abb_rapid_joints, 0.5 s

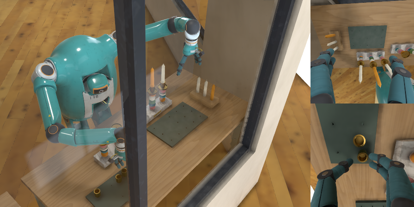R joints 69 38 -52 79 69 -95 -138, 530 -150 80, 0 0 -100, -99 -11 0, 38, tips 0 -31 146, 12 24 146, -12 24 147. L joints 94 81 -52 89 -76 115 -56, 445 367 394, 0 0 -100, 0 -100 0, 126, tips 0 75 145, 12 -74 147, -12 -74 147. Torso joints 480. Base. Camera 1395 -740 1432, -55 50 -67, 67 74 1
T_ROB_R: MoveAbsJ [69.4,38.1,-52.4,79.0,68.6,-94.8,-137.6], vmax, fine, tool0;
T_ROB_R: g_MoveTo 37.6;
T_ROB_R: Set_thumb [0.0,-30.6,145.6];
T_ROB_R: Set_index [11.5,24.0,146.5];
T_ROB_R: Set_middle [-11.5,24.1,146.5];
T_ROB_L: MoveAbsJ [93.7,80.9,-51.9,88.8,-76.3,115.0,-55.6], vmax, fine, tool0;
T_ROB_L: g_MoveTo 126.1;
T_ROB_L: Set_thumb [0.0,75.1,145.4];
T_ROB_L: Set_index [11.5,-74.1,146.5];
T_ROB_L: Set_middle [-11.5,-74.1,146.5];
Set_torso [479.8];
Set_base [0.0,0.0,0.0];

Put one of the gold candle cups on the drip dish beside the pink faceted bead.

T_ROB_R: MoveAbsJ [69.3,37.6,-52.9,78.5,68.1,-94.6,-137.4], vmax, fine, tool0;
T_ROB_R: g_MoveTo 33.9;
T_ROB_R: Set_thumb [0.0,-25.8,145.5];
T_ROB_R: Set_index [11.5,25.2,146.4];
T_ROB_R: Set_middle [-11.5,25.1,146.5];
Set_base [0.0,-0.2,0.0];
